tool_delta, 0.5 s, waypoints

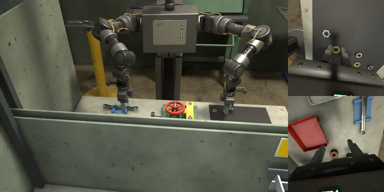R -139 870 1076, 0 100 0, 14 0 99, 72. L 446 989 1149, 0 100 0, -14 0 -99, 26. Camera 1019, -2 60 80, 100 4 0

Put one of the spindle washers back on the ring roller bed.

R500500500499500500500 L461513399500500500475
